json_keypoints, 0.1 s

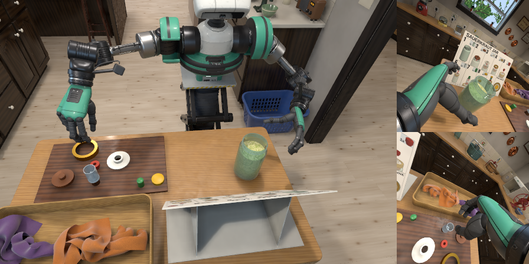R 565 -470 249, 5 -2 -100, 95 -30 6, 29, tips 15 25 124, 24 69 125, 6 69 125, -10 40 66, -21 39 59. L 554 136 161, 24 -89 -40, -97 -25 -3, 96, tips 15 25 115, 21 -119 116, 4 -119 117, -13 -120 113, -28 -116 93. Base. Camera 1069 -250 760, -67 14 -73, 15 99 5
{"right": {"points": [558.3, -467.9, 369.0, 541.5, -462.5, 247.8, 588.2, -477.1, 250.6], "thumb": [15.2, 24.7, 124.1], "index": [23.9, 68.8, 125.4], "middle": [5.9, 68.6, 125.4], "ring": [-9.9, 40.4, 66.3], "little": [-21.4, 39.2, 59.5]}, "left": {"points": [524.5, 242.2, 208.1, 497.4, 121.3, 158.8, 609.7, 150.3, 162.6], "thumb": [15.3, 25.3, 115.4], "index": [20.9, -118.5, 115.8], "middle": [3.9, -119.3, 117.0], "ring": [-12.6, -119.7, 113.1], "little": [-28.5, -116.4, 93.0]}, "base": [0.0, 0.0, 0.000]}

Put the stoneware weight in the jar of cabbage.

{"right": {"points": [554.7, -515.9, 346.5, 539.0, -510.1, 225.2, 585.1, -527.2, 228.4], "thumb": [15.2, 25.2, 124.4], "index": [23.8, 69.1, 125.1], "middle": [5.9, 68.8, 125.4], "ring": [-9.9, 40.7, 66.2], "little": [-21.0, 39.3, 59.8]}, "left": {"points": [528.8, 233.9, 157.1, 505.9, 106.1, 127.0, 617.3, 138.4, 128.6], "thumb": [15.3, 25.5, 115.3], "middle": [3.9, -118.9, 116.9], "ring": [-12.6, -119.5, 113.2]}, "base": [0.0, 0.2, 0.000]}
